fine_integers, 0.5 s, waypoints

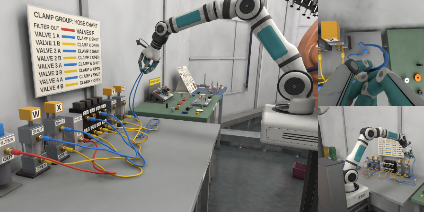R 785 -107 298, 52 -14 -84, -69 -64 -32, 15, tips 0 -9 147, -20 6 93, 15 22 146, -5 8 147, 12 4 124. Base. Camera 160 1069 393, 40 -89 -22, -91 -41 1
78485,-10720,29825,-26246,12735,-8388,1453,0,-948,14696,-2006,625,9299,1526,2176,14632,-497,837,14710,1200,376,12422,0,0,0

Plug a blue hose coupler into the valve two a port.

71076,-7801,25855,-26978,12705,-6886,50,0,-509,14472,-2002,616,9343,1527,2177,14627,-275,389,14438,1228,378,12398,7,17,0
